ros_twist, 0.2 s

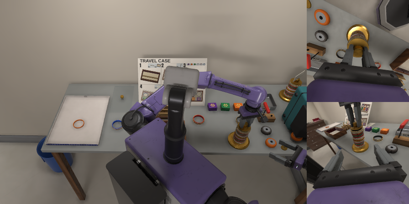R 583 -179 877, -8 98 -21, 100 8 0, 94. L 571 2 907, 0 0 -100, -87 50 0, 29. Base. Camera -267 -295 1858, 44 55 -71, 76 -64 -2

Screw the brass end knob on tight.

right_twist: {linear: {x: 0.000, y: 0.000, z: 0.000}, angular: {x: 0.00, y: 0.00, z: 0.00}}
right_gripper: {position: 0.094}
left_twist: {linear: {x: 0.002, y: -0.002, z: 0.000}, angular: {x: 0.01, y: 0.00, z: -0.96}}
left_gripper: {position: 0.027}
cmd_vel: {linear: {x: 0.000, y: 0.000}, angular: {z: 0.00}}
